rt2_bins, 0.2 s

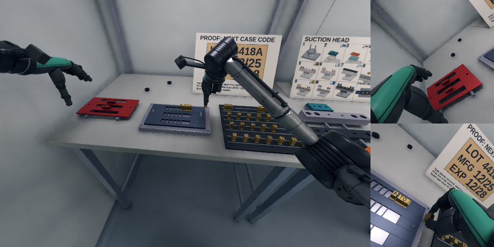R 635 -111 83, -1 0 -100, 99 -16 0, 2, tips 15 36 124, 16 59 125, 7 45 63, -10 43 56, -22 42 51. L 612 332 151, 24 -4 -97, -96 15 -24, 96, tips 15 12 123, 21 -106 124, 4 -106 125, -13 -107 122, -28 -104 102. Base. Camera 181 -4 373, 74 -4 -67, -5 -100 1

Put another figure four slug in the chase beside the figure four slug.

0 140 161 127 128 128 128 255 128 128 128 128 128 128 128 128 128 128 128 128 128 128 128 128 128 128 128 128 128 0 128 128 128 128 128 128 128 128 128 128 128 128 128 128 128 128 128 128
